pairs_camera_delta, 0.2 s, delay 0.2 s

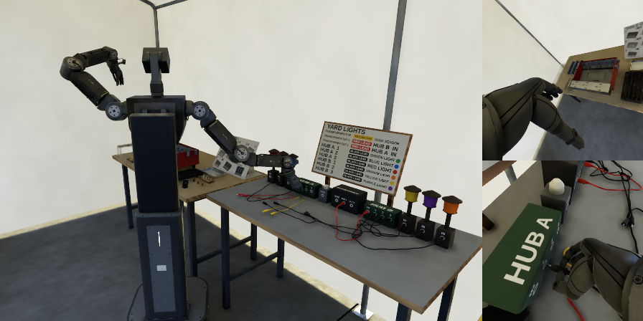R 339 175 1933, 16 64 75, 50 61 -62, 3, tips 14 27 90, 17 47 92, 6 38 53, -8 36 48, -18 35 43. L -751 -475 2000, 0 96 28, 6 28 -96, 81, tips 13 10 103, 18 -89 104, 3 -90 105, -11 -90 102, -24 -88 86. Base. Camera 1570, 0 -96 -28

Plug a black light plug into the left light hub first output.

R: position x=+4 y=-1 z=+3 grip=-3 thumb thumb_x=+1 thumb_y=+7 thumb_z=-3 index index_x=+0 index_y=-7 index_z=-4 middle middle_x=+0 middle_y=+0 middle_z=+0 ring ring_x=+0 ring_y=+0 ring_z=+0 little little_x=+0 little_y=+0 little_z=+0 | L: position x=+0 y=+0 z=+0 rotation rx=+0.0 ry=+0.0 rz=-0.1 | base forward=+0 left=+0 turn_left=+0.0
